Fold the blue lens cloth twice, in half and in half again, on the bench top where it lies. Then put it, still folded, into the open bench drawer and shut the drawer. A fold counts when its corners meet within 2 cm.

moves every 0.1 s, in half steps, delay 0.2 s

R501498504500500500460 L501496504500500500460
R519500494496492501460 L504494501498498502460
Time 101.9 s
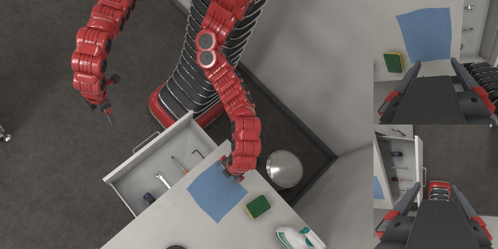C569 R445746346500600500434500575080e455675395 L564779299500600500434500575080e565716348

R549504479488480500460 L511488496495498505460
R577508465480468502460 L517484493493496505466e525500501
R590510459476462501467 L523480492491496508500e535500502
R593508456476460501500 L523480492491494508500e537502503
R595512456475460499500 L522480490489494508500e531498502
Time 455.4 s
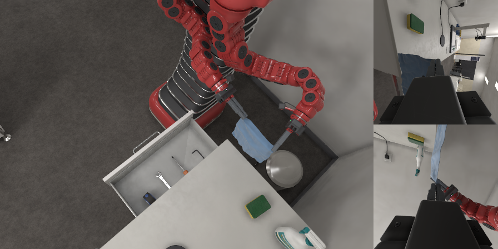C569 R583759353565517426573514567002e541761452 L608760319445545430471411465002e625752404

hold
hold
hold
hold
hold
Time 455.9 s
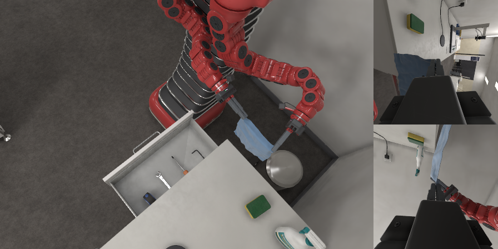C569 R583759353565517426573514567002e541761452 L608760319445545430471411465002e625752404

hold
hold
hold
hold
hold
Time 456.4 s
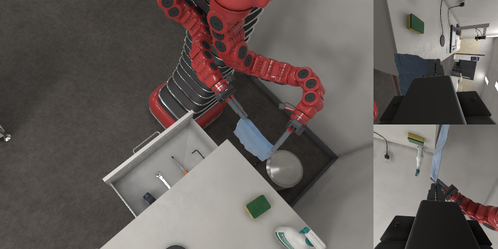C569 R584759353565517426573514567002e541761452 L608760319445545430471411465002e625752404

hold
hold
hold
hold
hold
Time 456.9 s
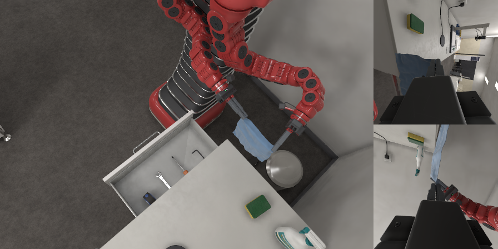C569 R584759353565517426573514567002e541761452 L608760319445545430471411465002e625752404

hold
hold
hold
hold
R498508502e500510498 L498506502e500504500
R498524502e500526498 L498522502e502520500
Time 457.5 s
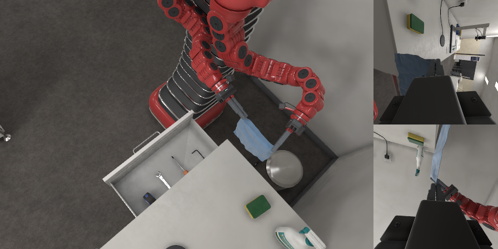C569 R583759353565517426573514567002e541761452 L608760319445545430471411465002e625752404

R498542502e500546498 L498540502e500540500
R500552502e500556498 L500552502e500556498
R500554502e500556498 L500554502e499558496
R500546502e500548498 L500546502e501550496
R498528502e500532498 L500526502e502532498
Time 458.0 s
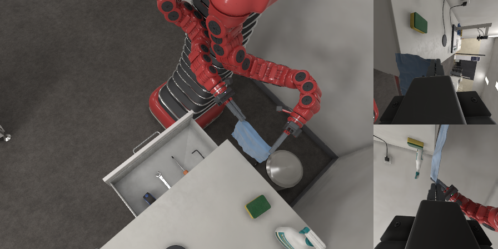C569 R583767353565518426573514567002e541767452 L608767319445545430471411465002e625757405

hold
hold
L498498502
hold
hold
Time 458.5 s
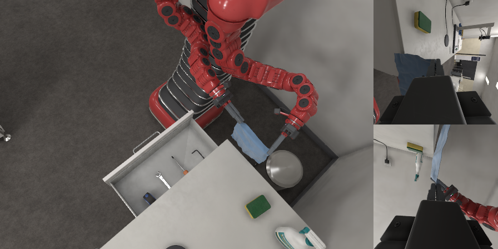C569 R583772353565517426573514567002e541773452 L608772318445545430471411465002e625764404

hold
hold
L500498502
hold
hold
R498502502489498512500 L498502502
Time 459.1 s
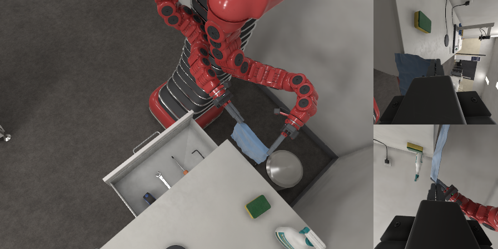C569 R583772353565517426573514567002e541773452 L608772318445545430471411465002e625764404

R498506500479494523500 L498508502500502500500
R496510501470492532500 L498512502
R496512501468492533500 L498512502
R496512503470492532500 L498512502500502500500
R496512503470492532500 L499512504
R496512501470492534500 L499512504500504500500
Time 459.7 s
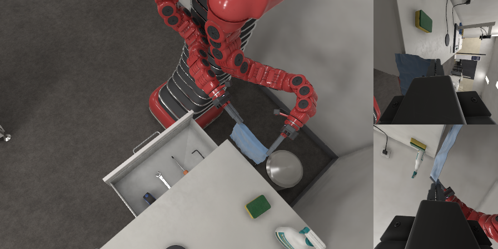C569 R583774353565517426567534566002e538778451 L608774318444545431471411465002e625765404

R496514501468492535500 L499512504
R496512501468492535500 L496512503500504500500
R496510501470492532500e466528486 L496512503
R496504501479494523500
hold
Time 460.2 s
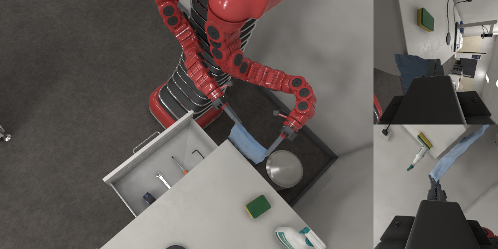C569 R582777353565517426550563559002e532784449 L608777319443545432471411465002e624767404

R498498502
hold
hold
hold
hold
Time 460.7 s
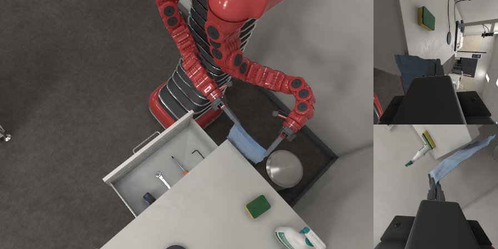C569 R582778352565517426542573554002e529786448 L608778319442545432470411465002e624767404

L500498502
hold
hold
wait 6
R491512495 L491512495
R484526488 L484526488
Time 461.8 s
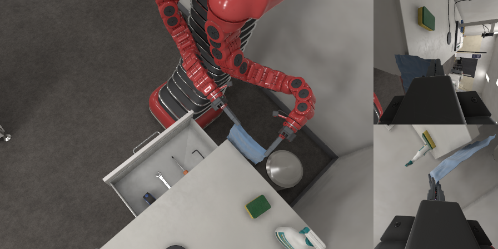C569 R582778352565517426542573554002e529786448 L608779319442546432471411465002e624767404

R473534479 L473534477
R466532474 L468530472502500498500
R461526469 L463524469503500495500
R459520467 L459520469505500495500
R457512465 L459516467505500495500
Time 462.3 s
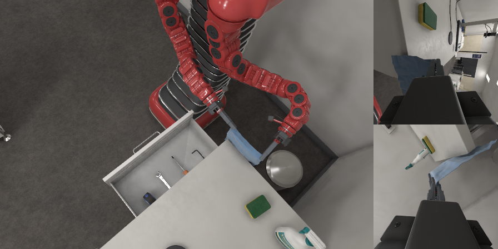C569 R577784349565517426542573554002e525789446 L603784315442546433470411465002e621770401

R459508465 L459512467505500495500
R461508467502502498500 L463508467505500495500
R461510469 L463506469505500495500
R464506473503502495500e466502472 L466504470505500493500
R462502471e466498470 L466504472505498493500
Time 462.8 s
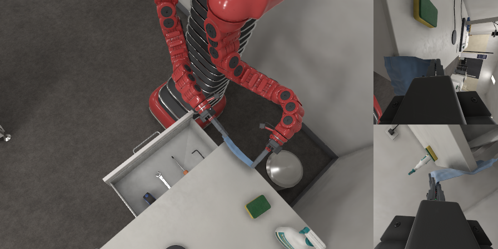C569 R569787341565517426543572554002e518790439 L595788307444551435467414461002e617771395

R464500471503500495500e470496470 L466504472507500493500
R466502472504500497500e474494471 L466502474505500495500
R477502483 L475500481
L487498492502500498500
R496498501
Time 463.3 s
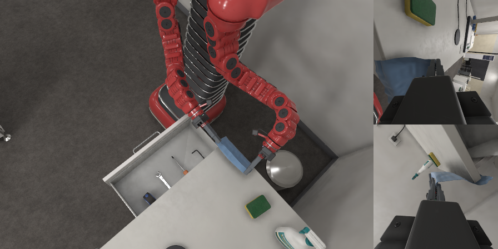C569 R561788334565517426545570556002e511789433 L587789301446557438463418457002e613770388

hold
hold
hold
hold
hold
hold
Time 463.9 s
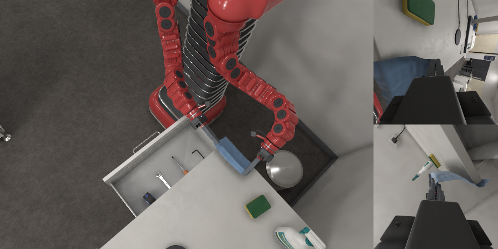C569 R560788333565517426545570556002e510789432 L586789300447557438463418457002e612769387

hold
R494496501 L499496504
R488496498 L495496505
R481496494 L493496505
R479498493 L493498505
R479498493 L493498505
R481498493 L493498505
R488498498
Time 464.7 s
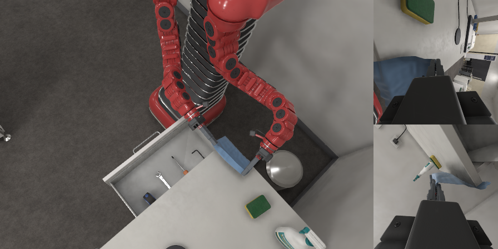C569 R557788332565517426545570556002e508789431 L585789300447557438462418457002e612770387

hold
hold
hold
hold
hold
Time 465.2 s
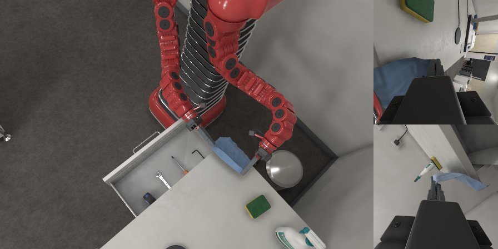C569 R555788331565517426545570556002e506789430 L584789301447557438463418457002e611770388

hold
R507498507498500502500 L505498505498500502500
R514500512495500505500 L509498509496500503500
R521500517493498507500 L516498512495500505500
R523500519493498507500 L516498514495500505500
R521500517493498507500 L516500514493500505500
R521500517493498507500 L516500514
R521500517493498507500 L516500512494500503500
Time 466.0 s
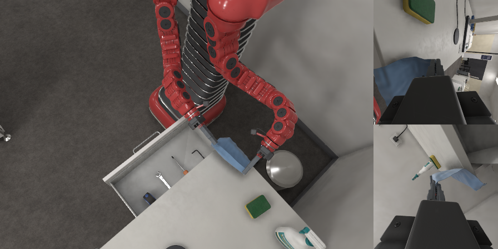C569 R558789334565518426542573554002e508789432 L587790302445554436465416459002e612771389

R521500517493498507500 L516500512495500505500
R514500512
R507498507496500503500 L505498507
hold
hold
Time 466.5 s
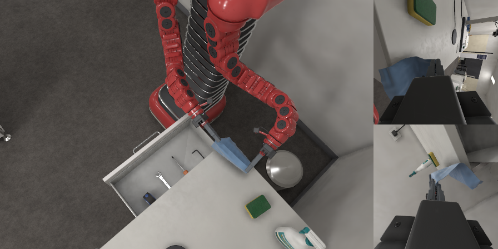C569 R562790336565517426537577551002e511790435 L590790304443550434468413462002e613774392

R500498502
hold
hold
hold
R502498502
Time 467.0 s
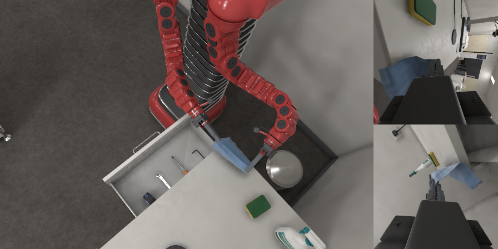C569 R562789336565517426537578551002e511791435 L590790304443550434468413462002e613774393

hold
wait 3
R495496497502500498500 L495496495500500498500
R491494491503502495500 L490496487502500498500
R488492485507502493500 L485494482503500495500
R488492485507502493500 L483494480505500495500
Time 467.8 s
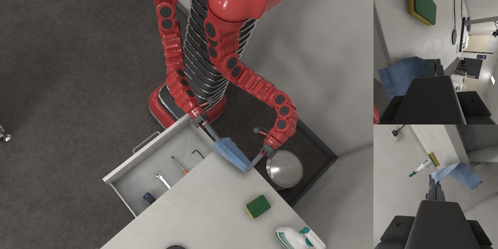C569 R562789336565517426538577551002e511791435 L590790304444550434467414462002e613774392

R488492485507502493500 L483492482505500495500
R488494485505502493500 L483492482505500495500
R488494485507502493500 L485492482505500495500
R488494485505502493500 L485494482505500493500
L490494487
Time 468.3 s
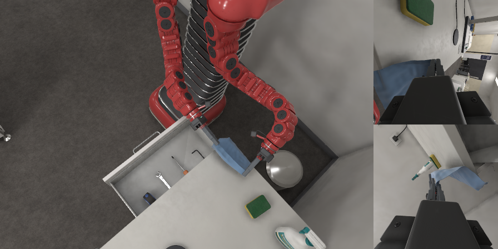C569 R560789332565517426543572554002e510789431 L586790299445555437465416458002e612771387

R497496496502500498500
hold
hold
hold
hold
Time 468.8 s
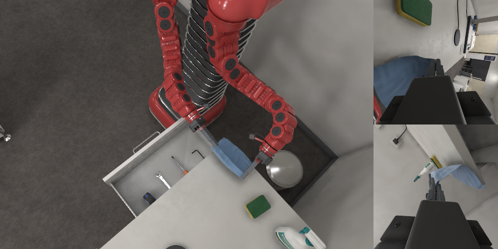C569 R558788330565517426545570556002e509788429 L584789297447557438462418457002e611769384

hold
R505502503502496498500 L509502509
R508506503501492496500 L520506513502502500500
R512510502503490494500 L529510518
R515510504503490494500 L531510520502502498500
R517508510501490496500 L529512522502502498500
R520510515498492500500 L528512527
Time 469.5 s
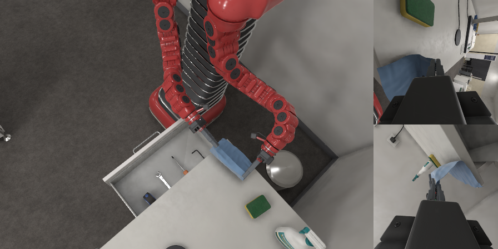C569 R560790330568517428544568558002e508788428 L587790298446558438462418457002e612769385

R521512523496494503500 L526512529
R524514527493498505500 L526514531
R524516529489498510500 L524514529498500502500
R524518527485498512500 L522516527495500505500
R521518523482496517500 L519516524489500510500
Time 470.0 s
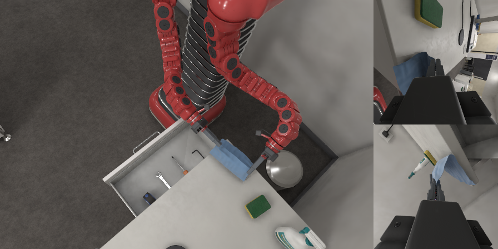C569 R564792333572516432542569560002e509789429 L593794303446559439461419456002e614770388

R517520522478496519500 L517518520485500512500
R515520520477494521500 L515518518482500515500
R515522520475494524500 L515518518482500515500
R515522520475494524500e496514513 L515518520482500515500
R515522520477496521500 L513518518482500513500
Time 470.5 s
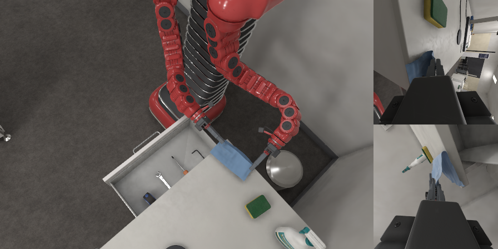C569 R568797337571515432531580551002e511792433 L597798307442550435467413462002e615776394

R510514515484498514500 L510514515487500510500
L503506508
hold
hold
hold
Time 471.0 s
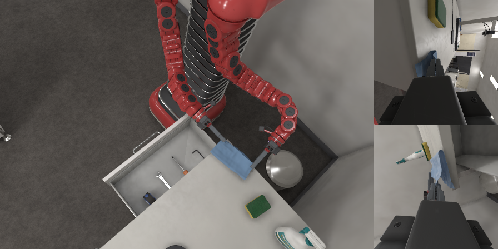C569 R571801340571515432518590539002e511795436 L600801310438537431475407472002e614782398

R503504506495498505500 L503504506493500507500
R503512510489496512500 L506510511485500512500
R506518513484496516500 L508516515478498517500
R506520513482496517500 L508514515478498519500
R506520513482496517500 L508514513478498519500
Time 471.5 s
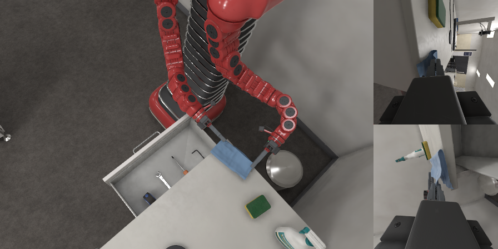C569 R571802341572516432514592536002e511795436 L600803311437531429479405477002e614784399

R506518511482496515500 L506512511480500517500
R505516509482496515500 L505512509480500517500
R503512508484498512500 L505508509482500515500
R501506506489498510500 L503504506487500512500
R501500504495500505500
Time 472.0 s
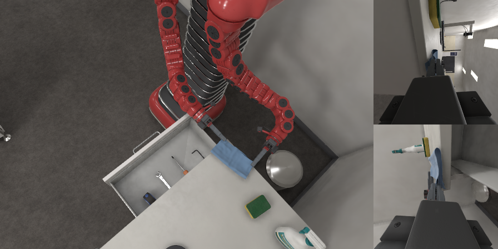C569 R572807343572515432502597524002e511797438 L602806313434511426493401492002e613790400

L500498502498500500500
hold
hold
R500496502498500500511 L500496502500500500511
R500494502 L500494502
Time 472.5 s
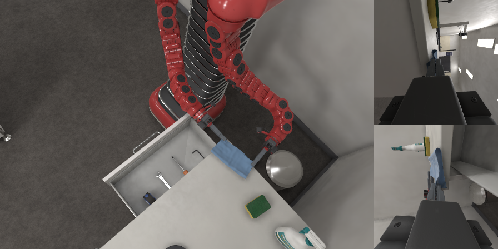C569 R572808344571515432499598521002e511797439 L602807313434506425496400496002e614791399

hold
R500494500 L500498502
R500492500 L500496502
R498490502 L500494502500500500500
hold
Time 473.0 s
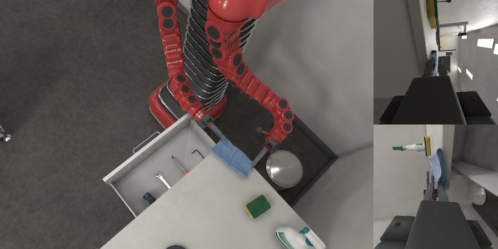C569 R573807343571515432499598520013e511797439 L602806313434505425496400496012e614791399

L500494502
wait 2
R500498502
L501496504
R495496507 L505496509
R490496514 L510496515
R484494518 L515496518
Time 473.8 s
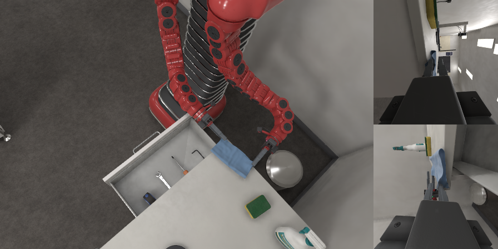C569 R572806343571515432499598520013e511797439 L602806314434505425496400496013e614791399

R484496518 L515496520
R484496518 L515496520
R484494518 L515496520
R484494518 L515496520
R484492516 L513496518
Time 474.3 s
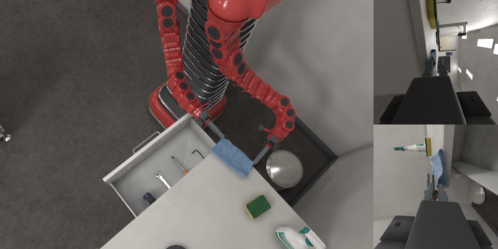C569 R569806346571515431499598520013e509798442 L605805317434505425496400496013e615790401

R489496512 L508496513
R495496507
L501498504
hold
hold
